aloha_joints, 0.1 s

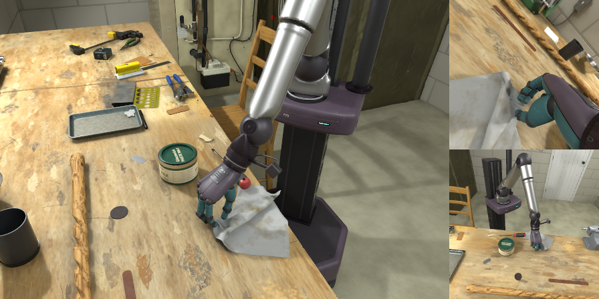R joints -6 39 -11 107 102 -12 -74, 581 -67 815, 0 0 -100, 85 -53 0, 18, tips 15 29 125, 24 61 125, 6 62 125, -10 40 66, -21 39 60. Torso joints 622. Camera 1119 195 1439, -74 -34 -57, -42 91 1
[-0.102, 0.681, -0.187, 1.864, 1.781, -0.207, -1.295, 0.18, 0.015, 0.029, 0.125, 0.024, 0.061, 0.125, 0.006, 0.062, 0.125, -0.010, 0.040, 0.066, -0.021, 0.039, 0.060, 0.622]

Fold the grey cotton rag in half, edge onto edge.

[-0.112, 0.688, -0.200, 1.863, 1.767, -0.203, -1.274, 0.09, 0.016, 0.039, 0.123, 0.023, 0.056, 0.124, 0.006, 0.058, 0.124, -0.010, 0.040, 0.064, -0.021, 0.040, 0.059, 0.622]
